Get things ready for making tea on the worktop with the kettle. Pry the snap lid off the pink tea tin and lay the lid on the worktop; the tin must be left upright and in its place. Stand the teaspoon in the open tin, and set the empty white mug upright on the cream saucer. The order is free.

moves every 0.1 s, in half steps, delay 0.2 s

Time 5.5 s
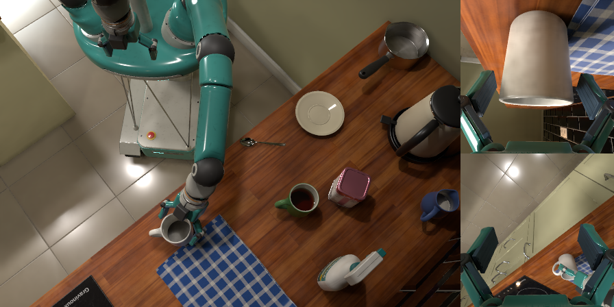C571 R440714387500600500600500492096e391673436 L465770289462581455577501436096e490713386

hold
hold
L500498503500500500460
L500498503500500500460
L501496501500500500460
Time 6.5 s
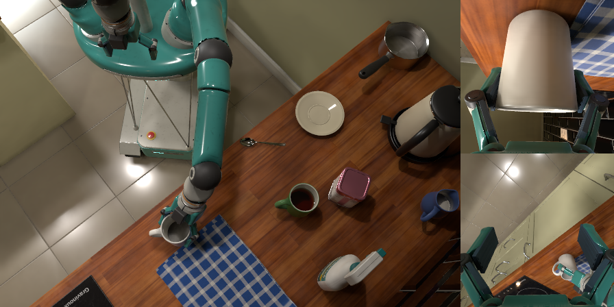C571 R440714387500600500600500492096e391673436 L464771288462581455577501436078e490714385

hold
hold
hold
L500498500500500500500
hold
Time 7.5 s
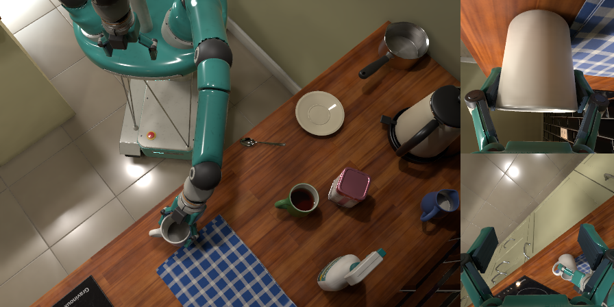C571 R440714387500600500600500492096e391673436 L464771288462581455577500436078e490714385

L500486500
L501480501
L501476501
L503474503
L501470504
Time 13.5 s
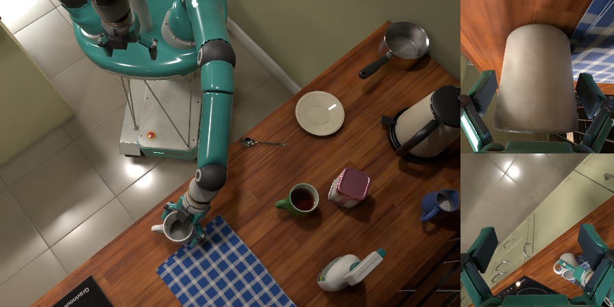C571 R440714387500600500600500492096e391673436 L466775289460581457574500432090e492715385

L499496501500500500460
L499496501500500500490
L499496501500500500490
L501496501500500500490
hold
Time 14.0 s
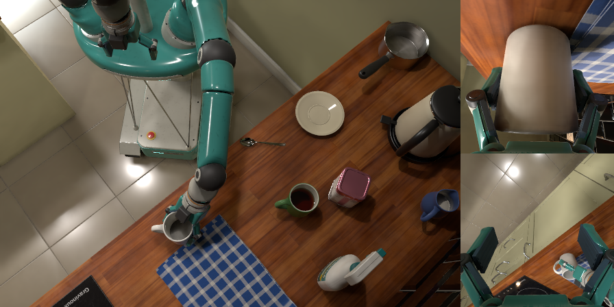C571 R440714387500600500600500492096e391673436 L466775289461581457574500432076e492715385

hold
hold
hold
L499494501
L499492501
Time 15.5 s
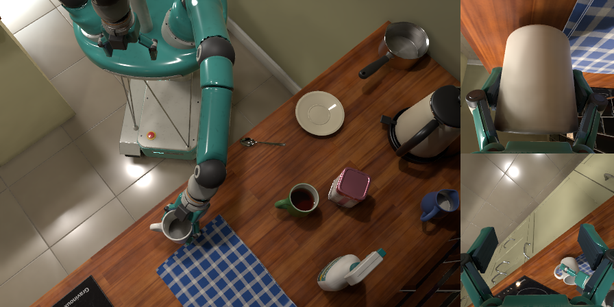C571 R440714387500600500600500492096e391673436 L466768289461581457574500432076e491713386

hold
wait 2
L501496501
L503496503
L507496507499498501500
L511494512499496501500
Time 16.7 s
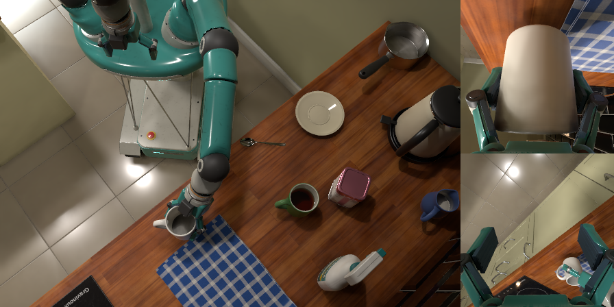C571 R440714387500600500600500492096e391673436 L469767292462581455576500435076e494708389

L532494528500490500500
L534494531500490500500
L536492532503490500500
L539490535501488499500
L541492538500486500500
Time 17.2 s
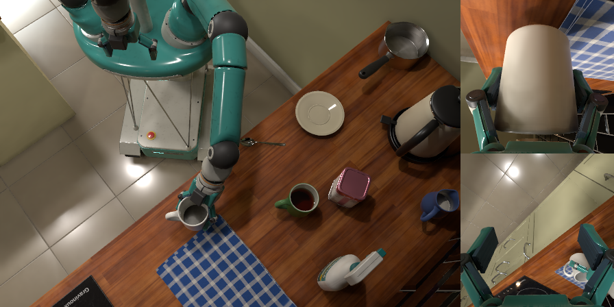C571 R440714387500600500600500492096e391673436 L477766298466581452581500441076e499700396

L544492541500486500500
L547490541500486500500
L547488541500486500500
L545488542500486500500
L545490542500486500500
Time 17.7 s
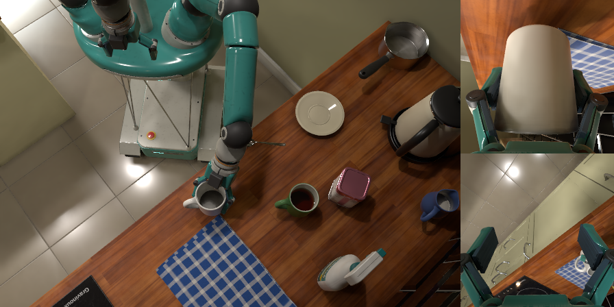C571 R440714387500600500600500492096e391673436 L489765308472581448588500452076e505692406

L544494541500486500500
L545496540503484500500
L547494541503484500500
L548494542500486500500
L548494542500486500500
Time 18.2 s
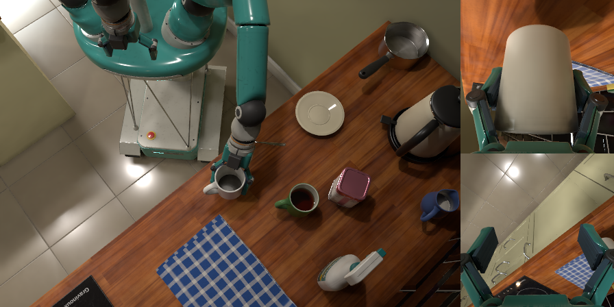C571 R440714387500600500600500492096e391673436 L501764320479581445594500465076e510686417

L550496541500486500500
L550498541500486500500
L550498541501484499500
L551496543501484499500
L552496544500484500500
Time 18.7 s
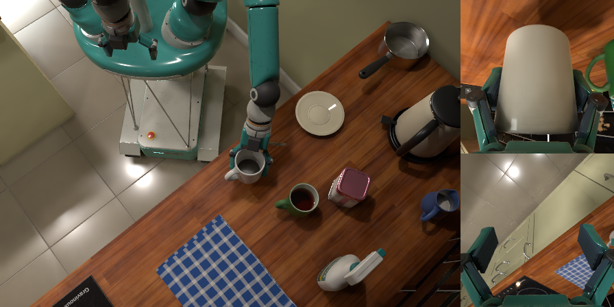C571 R440714387500600500600500492096e391673436 L514764331487581442598500478076e513682427

L552496547500484500500
L551494548500484500500
L551494548500482500500
L551494548500482500500
L551496551501484499500
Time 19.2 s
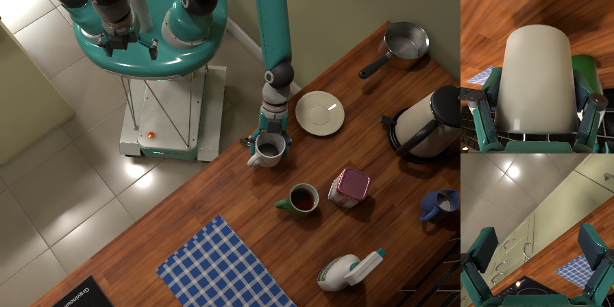C571 R440714387500600500600500492096e391673436 L528764343496581441600500493076e514678436

L552496550501484499500
L552496544500482500500
L552498544500484500500
L551500545500484500500
L548498545500484500500
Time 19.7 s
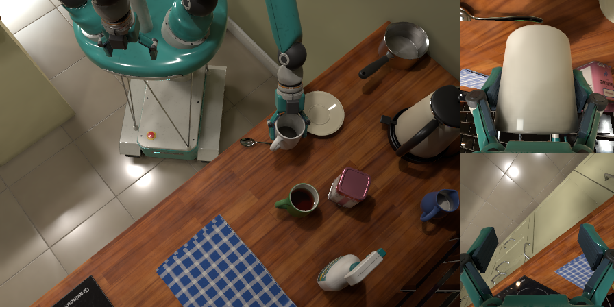C571 R440714387500600500600500492096e391673436 L544764357507581442599500512076e514676445

L545496542501486499500
L544496541501486499500
L543498537500488500500
L539498532500490500500
L532498528500490500500
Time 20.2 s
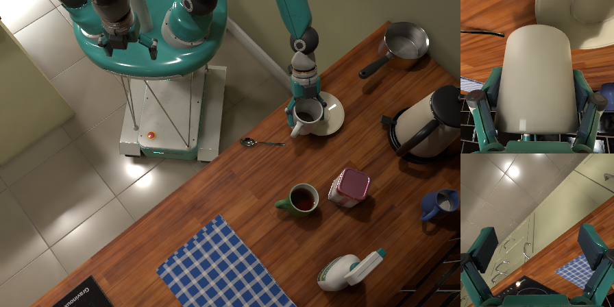C571 R440714387500600500600500492096e391673436 L555764368514581443597500524076e514675449

L526498525500492500500
L522498520500494500500
L519502518500496500500
L516508517500496500500
L512510513499496499500
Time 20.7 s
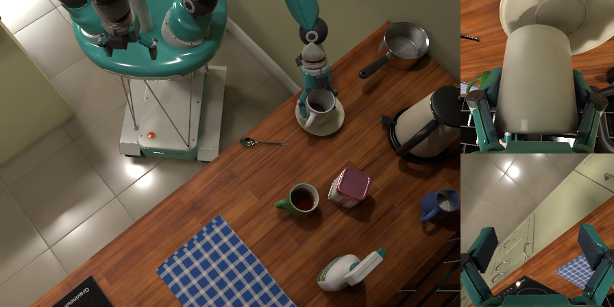C571 R440714387500600500600500492096e391673436 L564765375518581444595500531076e514675450

L508510512
L505510509500498500500
L507508507
L507506504
L504502504500498500500
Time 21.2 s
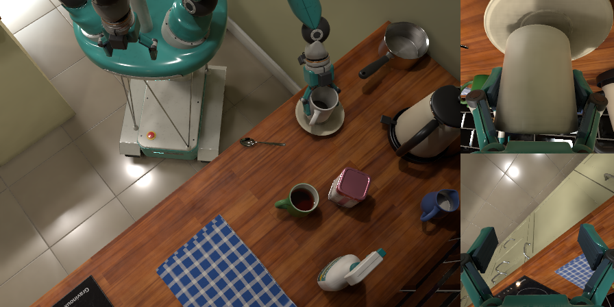C571 R440714387500600500600500492096e391673436 L567768378520581445594500534076e516676450

L501500504
L501498504
hold
hold
hold
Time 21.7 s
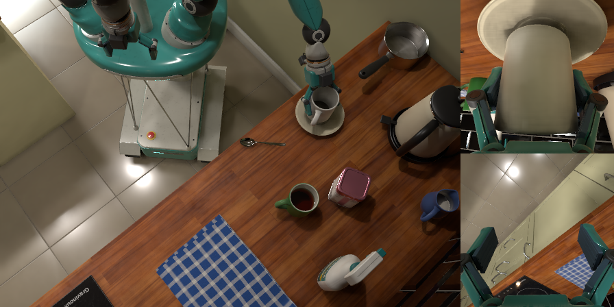C571 R440714387500600500600500492096e391673436 L568770379521581445594500535076e516676449

L501496499
L506500497
L507502496
L506504495
L504504496
L501502499
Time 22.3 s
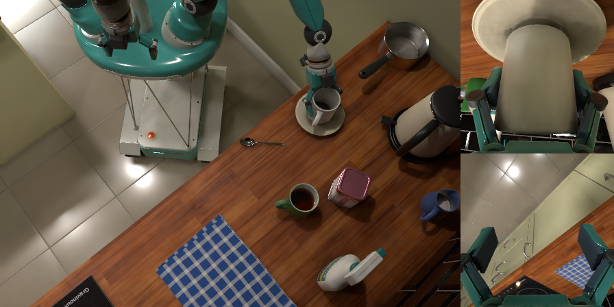C571 R440714387500600500600500492096e391673436 L570771378521581445594500535076e518677448

L500502503
L500502503
L500500503
L500500503
L499500501
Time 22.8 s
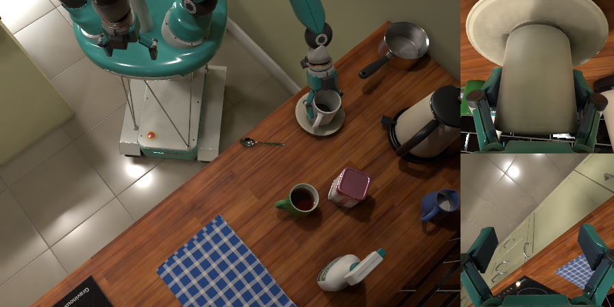C571 R440714387500600500600500492096e391673436 L570773378521581445594500535076e519678448

L500502500
L500502500
L501500501
L500496500
hold
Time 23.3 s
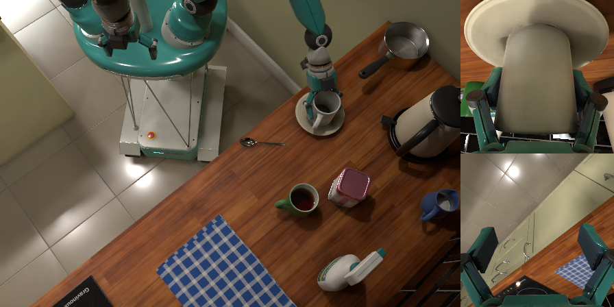C571 R440714387500600500600500492096e391673436 L570774378521581445594500535076e519678447

hold
hold
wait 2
L499498501500500500519
hold
hold
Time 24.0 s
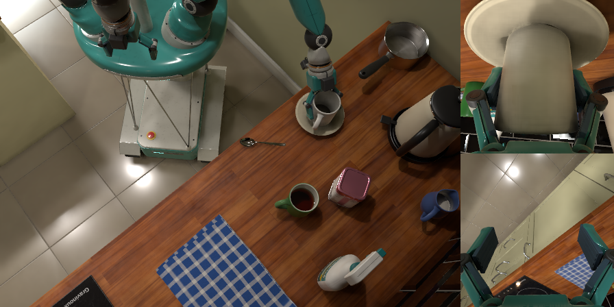C571 R440714387500600500600500492096e391673436 L570774378521581445594500535076e519678447

hold
hold
hold
hold
hold
L500494503
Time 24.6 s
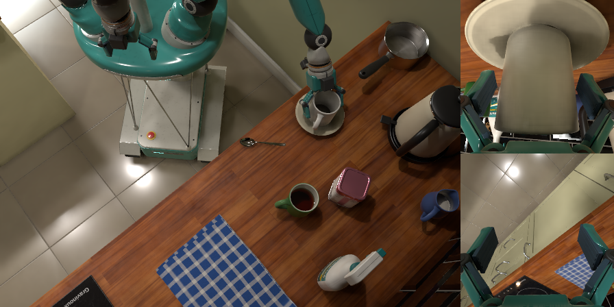C571 R440714387500600500600500492096e391673436 L570774378521581445594500535096e519678447

L498492507
L498486513
L498480516
L497474517
L497468520
L495464521503500500500
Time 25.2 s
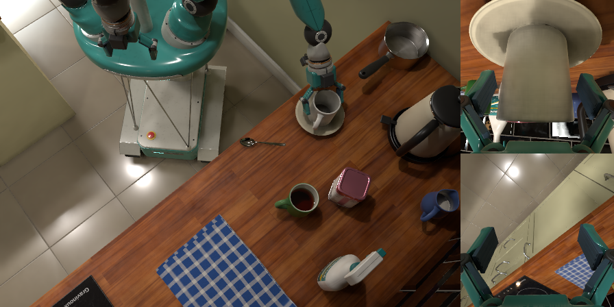C571 R440714387500600500600500492096e391673436 L570771380521581445594500535096e517677449

L492460518
L491456514501502501500
L491454511503502503500
L494458505504500502500
L494462497506498503500
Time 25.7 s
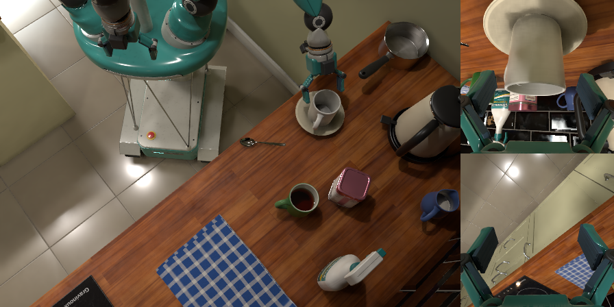C571 R440714387500600500600500492096e391673436 L568761385520582446594500535096e511673455

L492466477507492504500
L489470459508486503500
L488472443510482505500
L489472433508478506500
L489474430507474504500
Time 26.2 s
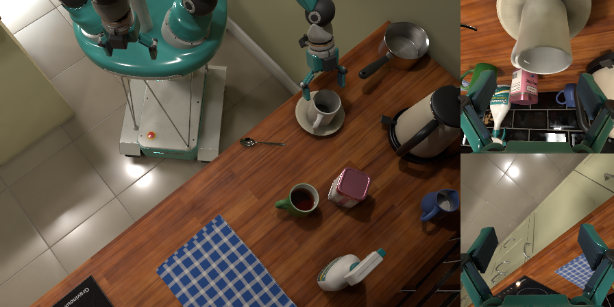C571 R440714387500600500600500492096e391673436 L566752381521585452592500540096e508672456

L488480432506474503500
L491488435504474502500
L495494439501476499500
L498500442496476496500
L499502446495476494500
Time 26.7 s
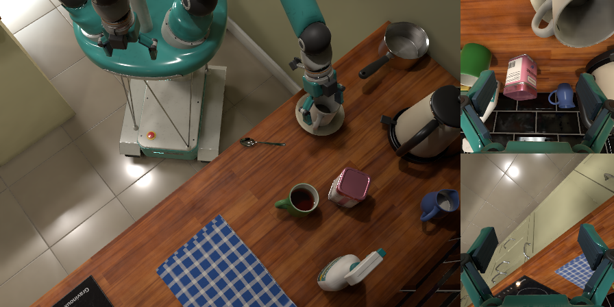C571 R440714387500600500600500492096e391673436 L563746361528589464579499561096e514677442

L500502448492474491500
L502504446489474488500
L504506446489476488500
L507506449489476488500
L507506452488478487500
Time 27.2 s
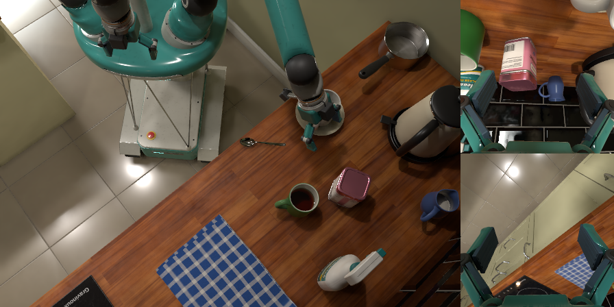C571 R440714387500600500600500492096e391673436 L563748345543584467562498578096e515682429

L507506455489480486500
L508506456490484487500
L510508458492488488500
L512512464495490491500
L515514467495492494500
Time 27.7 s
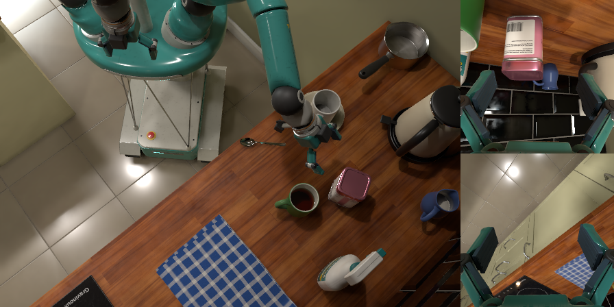C571 R440714387500600500600500492096e391673436 L565750333557576469548499588096e514687419

L521514470496494496500
L525514474497496494500
L525512480497498494500
L523510484
L519506488
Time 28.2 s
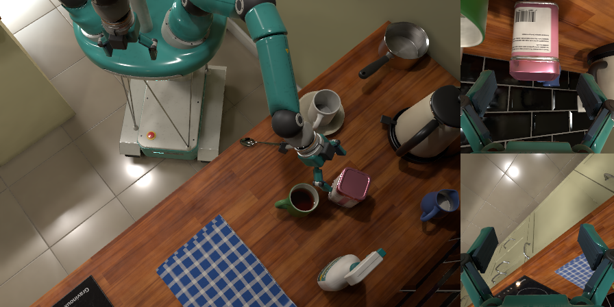C571 R440714387500600500600500492096e391673436 L570754324564571471541500591096e515695408

L516506491500500497500
L511504495
L506500497499500499500
L503498500
hold
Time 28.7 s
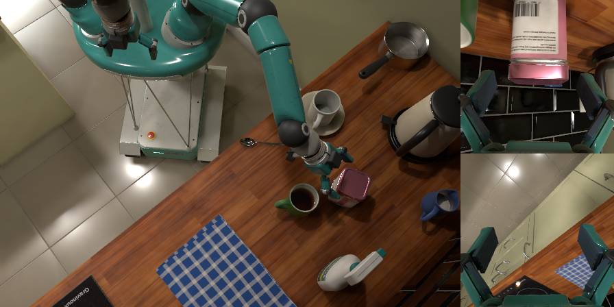C571 R440714387500600500600500492096e391673436 L575757321566570471541499591096e516700405

hold
hold
L500502500
L501506501
L504514502
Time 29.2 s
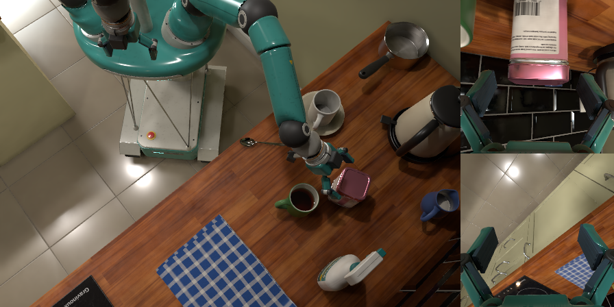C571 R440714387500600500600500492096e391673436 L575757321566569471541500591096e516701405

L506518500
L507522499
L510524499
L511524498
L511524495
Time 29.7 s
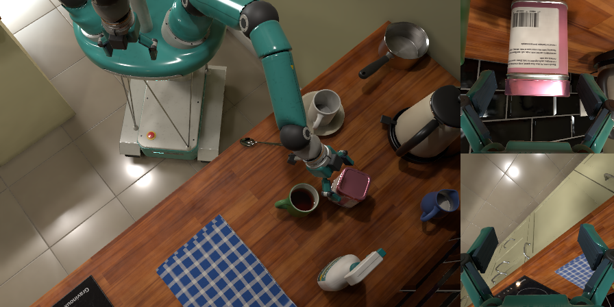C571 R440714387500600500600500492096e391673436 L577763320566569471541500591096e518703403

L511522495
L513522496
L513518496
L513514496
L510508496
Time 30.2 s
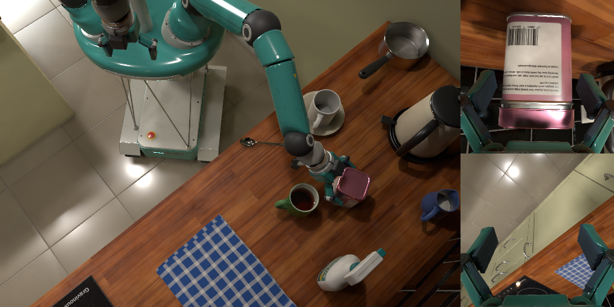C571 R440714387500600500600500492096e391673436 L580770319566569471541500591096e519707401

L506502497
L503498500
hold
L501498501500500500460
L500498500500500500460
L500498500500500500460
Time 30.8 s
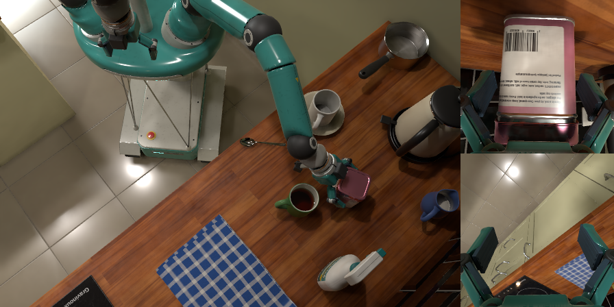C571 R440714387500600500600500492096e391673436 L582772318566569471541500591096e520710400

hold
L499496501500500500460
L501496501500500500460
L501498501500500500490
L501498501500500500490
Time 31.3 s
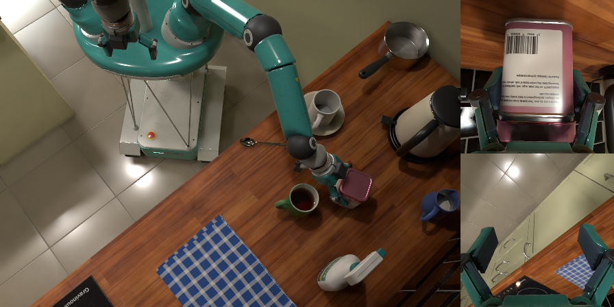C571 R440714387500600500600500492096e391673436 L582771318566569471541500591073e520710400

L499498501500500500490
hold
hold
hold
hold
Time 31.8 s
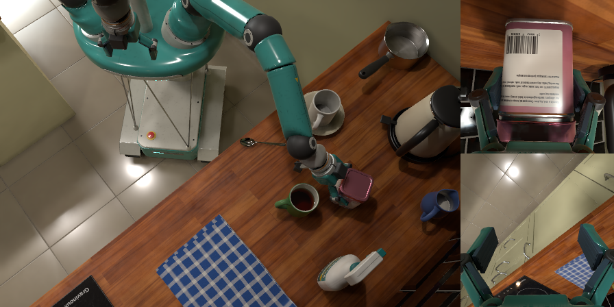C571 R440714387500600500600500492096e391673436 L582772318566569471541500591073e520710400

L500496500
R500496500 L500494500
R500496497497498500500 L501490501
R499498496497496500500 L501484501
R499498496497496500500 L500476503
R499498496497496500500 L498472504
R499500493494494500500 L497468503
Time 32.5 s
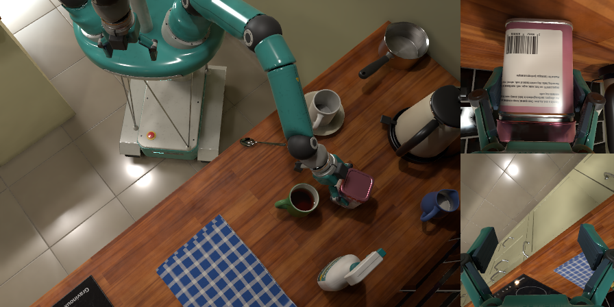C571 R440714386500600499600500493096e391673436 L582771318566570471541500591073e520710400

R499500490494492500500 L497466503
R498500489494492500500 L496466504
R499500487493492501500 L494470505
R500502486492490500500 L493472507500502500500
R501502483492488500500 L491474508499504499500
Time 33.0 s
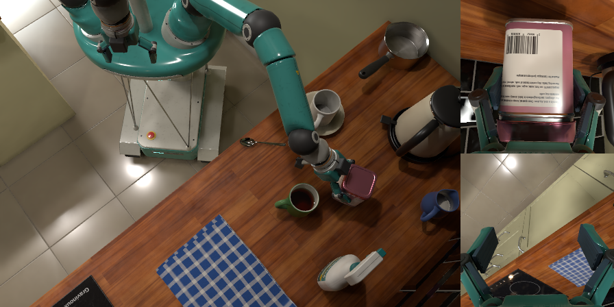C571 R440714383500600495600500499096e390673436 L582763318566569471541500591073e519707401

R498502483490488498500 L488478514500510500500
R499504484490488498500 L487480521500516500500
R499504482490486498500 L484478526500524500500
R501502477487486498500 L479478530500530500500
R501504475487486498500 L476482533500532500500
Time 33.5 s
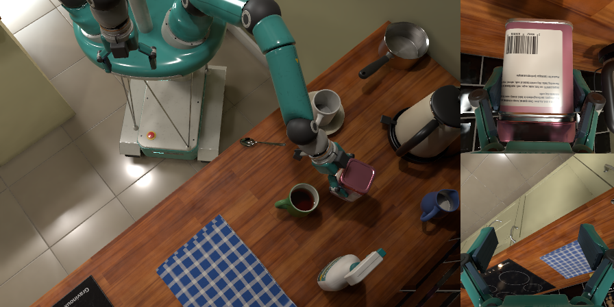C571 R440716379502599487599499510096e389673436 L579758321564569466547500588073e519700407

R502504473489484497500 L475488532500534500500
R502506473489484497500 L475492526500534503500
R501506475487484495500 L475494520500532503500
R502506476487484495500 L477494519500532500500
R504506477489484497500 L477494522500532500500
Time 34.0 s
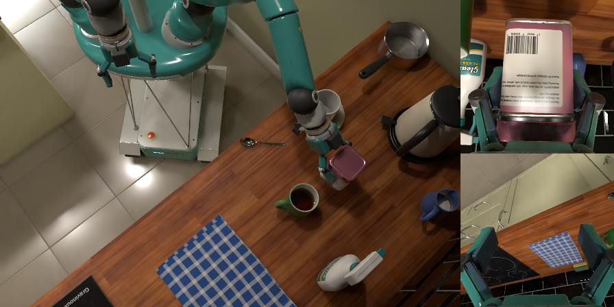C571 R441718371507597477597499525096e388673436 L572755329550569448572500570073e519688422

R505506479489486497500 L480496522500530500500
R505504482490486495500 L481496521500530500500
R503504483490488495500 L480494516500528500500
R503506483492488497500 L481494515500526500500
R505506485492488497500 L483496514500528500500
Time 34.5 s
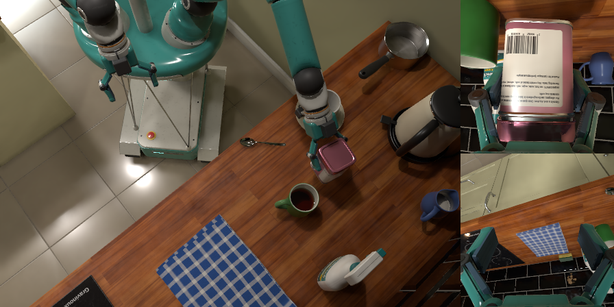C571 R442720365514594469592499539096e385673436 L566754334533569436589500546073e519684431

R505506482492488494500 L480498514501532499500
R505506482492486494500 L474496513500534500500
R505508479490484495500 L471494513500536500500
R508510476490484495500 L471492510499536499500
R509510475490486495500 L469492508499536499500
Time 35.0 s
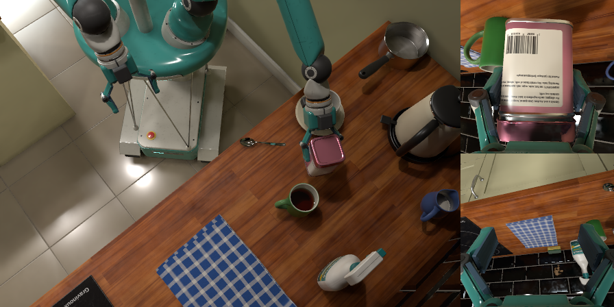C571 R443722360522591464587499550096e383673435 L561754338514570430598500520073e520682435

R509508478490486495500 L463492505499536501500
R508506479492484494500 L462494503500536500500
R505506479492484494500 L465496503500536500500
R506508478492486494500 L463500502500536500500
R509510478492486494500 L460502502500536500500
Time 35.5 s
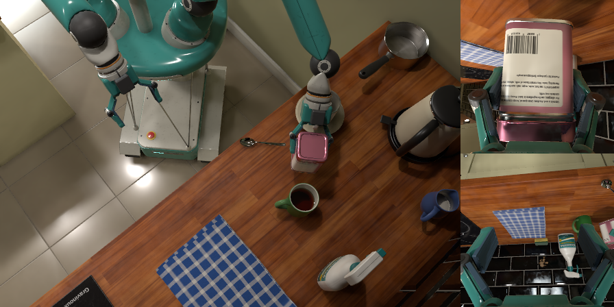C571 R446725353532586461578500562096e382674432 L552753339490569429599500486073e521683435

R511510479492486494500 L456502500500536500500
R511508479493484493500 L455500499499536501500
R509508478492484491500 L453502500499538501500
R511508476492486491500 L453502497500538500500
R513510479493486493500 L453502497500536500500
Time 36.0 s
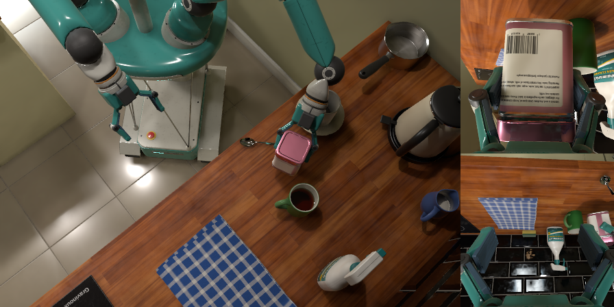C571 R448729347542581460569500573096e381676428 L540754339466569436588500453073e523686431

R516512479493484493500 L453502497500534500500
R519512479493484490500 L453506497500534500500
R519512482493486490500 L452506499500536500500
R519512482493486490500 L451508497500536503500
R519514482495484491500 L451508497500534503500
